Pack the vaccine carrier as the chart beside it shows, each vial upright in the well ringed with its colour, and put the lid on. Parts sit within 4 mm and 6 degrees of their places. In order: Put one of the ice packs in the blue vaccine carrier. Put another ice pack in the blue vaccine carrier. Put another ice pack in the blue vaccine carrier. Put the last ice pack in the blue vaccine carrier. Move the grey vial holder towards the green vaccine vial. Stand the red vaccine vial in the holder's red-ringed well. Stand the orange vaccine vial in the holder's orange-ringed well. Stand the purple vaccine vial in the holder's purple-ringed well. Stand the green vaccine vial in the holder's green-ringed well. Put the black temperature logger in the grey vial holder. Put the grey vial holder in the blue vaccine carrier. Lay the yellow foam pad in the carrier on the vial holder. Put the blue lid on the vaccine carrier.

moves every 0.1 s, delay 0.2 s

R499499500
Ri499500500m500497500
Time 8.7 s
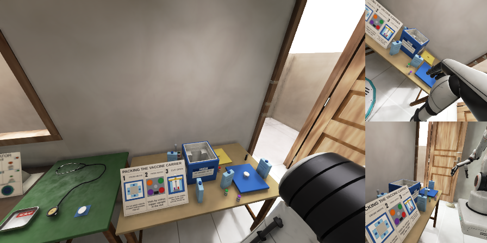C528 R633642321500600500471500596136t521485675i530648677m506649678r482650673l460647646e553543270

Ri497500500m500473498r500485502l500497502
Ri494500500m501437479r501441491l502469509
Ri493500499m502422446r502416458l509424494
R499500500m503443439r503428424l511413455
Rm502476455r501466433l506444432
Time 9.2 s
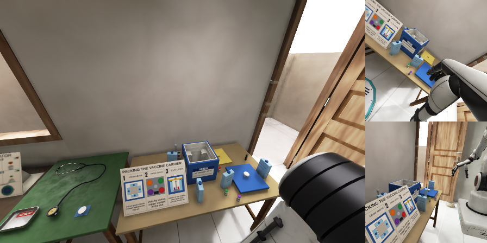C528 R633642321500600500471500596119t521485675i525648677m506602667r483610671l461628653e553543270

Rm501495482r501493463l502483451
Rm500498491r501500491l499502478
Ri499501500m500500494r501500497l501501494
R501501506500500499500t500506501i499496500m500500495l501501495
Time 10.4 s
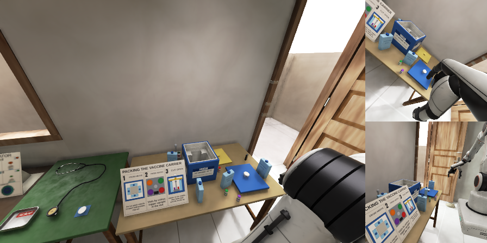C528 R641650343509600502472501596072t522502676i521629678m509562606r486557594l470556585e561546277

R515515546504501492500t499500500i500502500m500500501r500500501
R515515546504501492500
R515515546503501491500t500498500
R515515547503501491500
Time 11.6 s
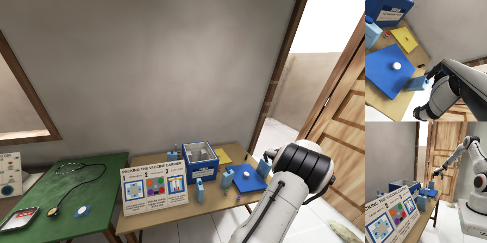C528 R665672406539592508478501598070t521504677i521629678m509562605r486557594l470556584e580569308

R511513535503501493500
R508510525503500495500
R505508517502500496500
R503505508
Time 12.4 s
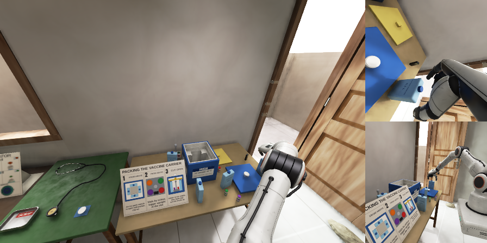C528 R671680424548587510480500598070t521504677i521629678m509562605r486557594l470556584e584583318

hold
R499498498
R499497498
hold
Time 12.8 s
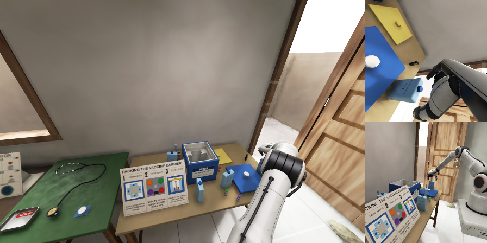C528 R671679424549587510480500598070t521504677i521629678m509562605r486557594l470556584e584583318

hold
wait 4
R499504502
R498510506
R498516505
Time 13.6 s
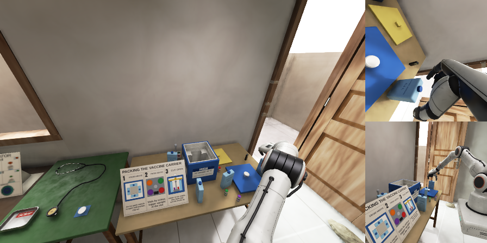C528 R672680425549587510480500598070t521504677i521629678m509562605r486557594l470556584e584583318

R499517501501500499500t500503500i500498500
R499514499t500506500i500496500
R499509499
R500503499t500505500i500496500
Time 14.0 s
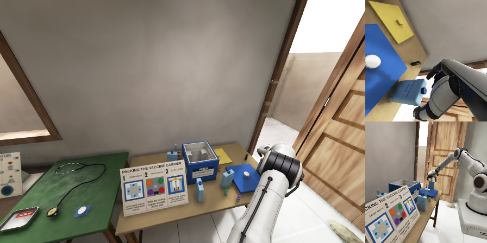C528 R671687426549587510480500598068t522505677i521628678m509562605r486557594l470556584e585587320

Rt500505500i500496500
Rt500505500i500496500
Rt500505500i500496500
Rt500499500i500496500
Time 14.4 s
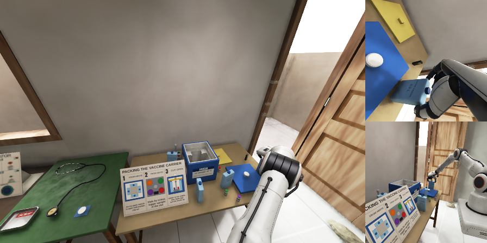C528 R671688426549587510480500598059t522511677i521622678m509562605r486557594l470556584e585587320

Rt500501500i500500499
Rt500509500i501492500m500500498r500501498l500500499
Rt500519499i501484499m500500495r500500496l500500496
Rt501525498i502478499r500500496l501500496
Rm500500495r500500496l501501496
Rt501526498i501476498m500500496r500500496l501501496
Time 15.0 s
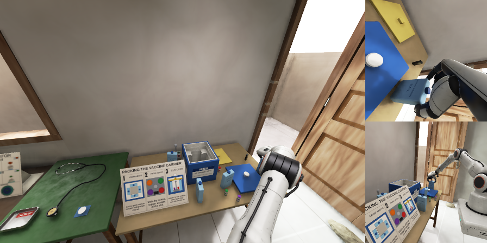C528 R671688426549587511480500598056t522513677i522619678m509562602r486557591l470556582e585587320

Rm500500496r500501496
R499497500m500500496r500501496l500501497
R499488500m500500496r500501496l500501497
R498477500m500500496r500501496l500501497
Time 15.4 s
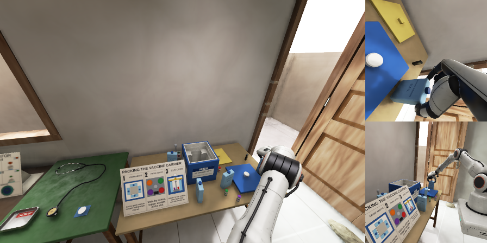C528 R671688426549587510480500598055t521514677i521619678m509562597r486557586l470557578e585587320

R490465500i502476498m500500496r499501496l500501497
R480461500
R469460502m500501497r499502498l500501498
R460463503
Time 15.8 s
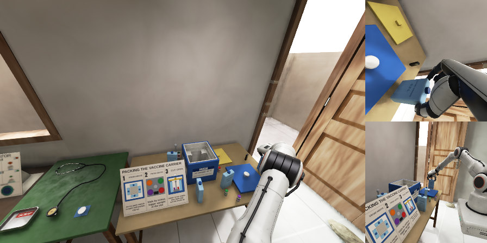C528 R667676426549586511480499598055t522514677i521619678m509562591r486558581l469559573e581580318

R454467504
R452470503m500501499r500502499
R452472503
R451472504
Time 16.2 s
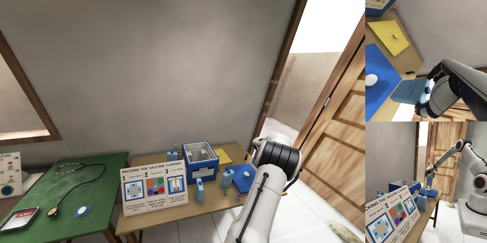C528 R652664428549586511480499598055t522514677i521619678m509563589r486560580l469559572e569566314

R451472504
R451472504
R452472504
R452473504
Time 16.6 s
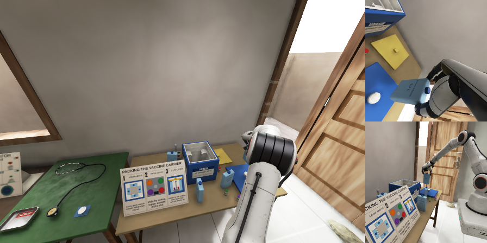C528 R628651431549586511480499598056t522514677i521619678m509564589r486561580l469559572e557557309

R451472504
R450471504
R451471504
R451472503
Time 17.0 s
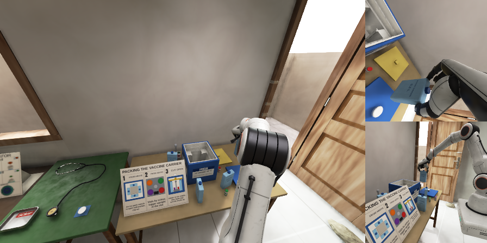C528 R610641433549586511480499598056t522514677i521619678m509564589r486561580l469559572e548551304

R451472504
R452473504
R452472504
R451472504
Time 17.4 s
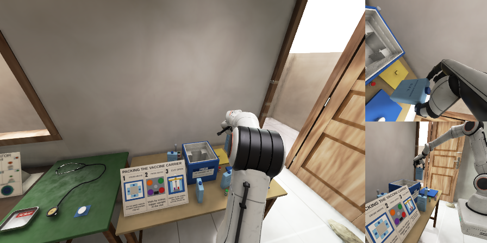C528 R586629435549586511480499598056t522514677i521619678m509564589r486561580l469559572e540548299

R451474504
R451480504
R453496504
R458516503
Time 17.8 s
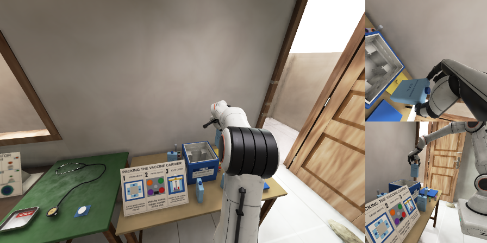C528 R565618438549586511480499598056t522514677i521619678m509564589r486561580l469559572e534546297

R472536502
R487545500500500500500
R496545499
R500536499
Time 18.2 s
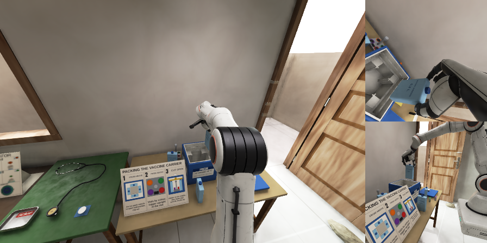C528 R552632439549586510480500598056t522514677i521619678m509564589r486561580l469559572e531548301

R501526498
R501516498
R500507498
hold
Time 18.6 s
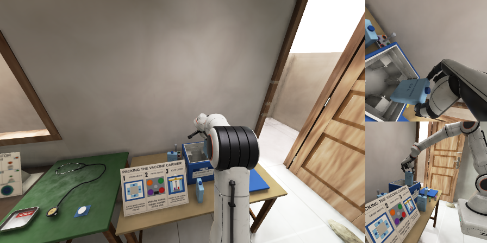C528 R552644439549586510480500598056t522514677i521619678m509564589r486561580l469559572e531549304

hold
hold
hold
hold
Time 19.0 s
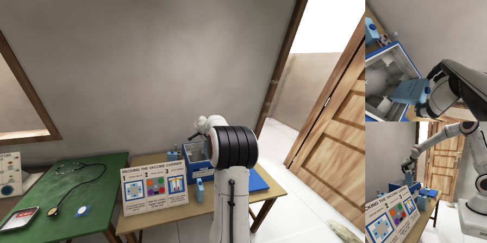C528 R552646439549586510480500598056t522514677i521619678m509564589r486561580l469559572e531549305

hold
R500502499
R500506499
R500507499
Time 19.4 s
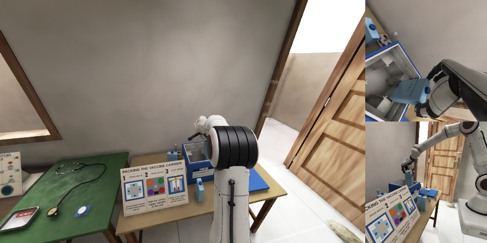C528 R552646439549587510480500598056t522514677i521619678m509564589r486561580l469559572e531550305

R500505499
R499506499
R499507499t499525497i502476498
R500509499
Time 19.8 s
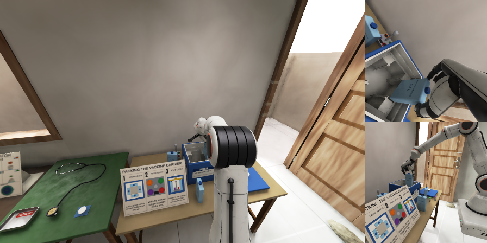C528 R552649439549587510480500598056t522514677i521619678m509564589r486561580l469559572e531550306

R500512498
R500518498
R500523499
R500531499
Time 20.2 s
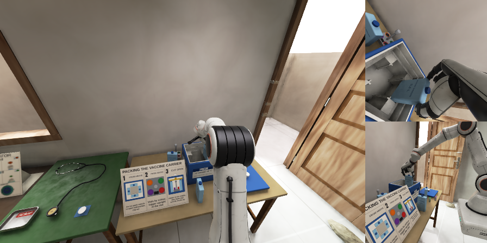C528 R552655439549587510480500598056t521514677i522619678m509564589r486561580l469559572e531552309

R500537499
R500536499
R500530499t501524497
R500524498
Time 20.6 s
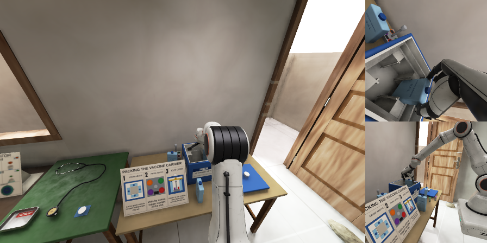C528 R552670439549587510480500598056t521514677i522619678m509564589r486561580l469559572e531556315

R499519498
R499512499
R499507499
R500501499
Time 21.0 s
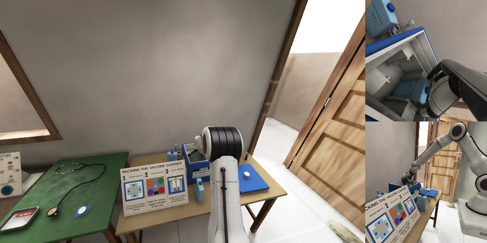C528 R552682439549587510481500598056t521514677i522619678m509564589r486561580l469559572e531559320

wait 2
Rt501512500i501488500
Rt500499500i500499500
Ri500501500
Rt500499500i500502500
